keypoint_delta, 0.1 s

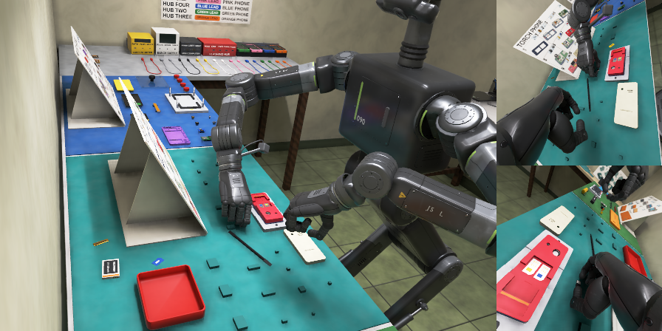R 48 639 880, 0 100 0, 35 -1 -94, 8, tips 17 30 106, 18 63 107, 6 44 74, -10 40 66, -21 39 60. L 181 526 699, 0 100 0, 89 0 -46, 4, tips 17 -33 107, 18 -61 108, 6 -43 74, -10 -40 66, -21 -39 59. Base. Camera 634, 6 47 88, 99 -12 0

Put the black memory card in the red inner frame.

R500501500502500497498500505t500504500i500497501m500500500r500500500l500500500 L500500500t500500500i499500500m500500500r500500500l500500499
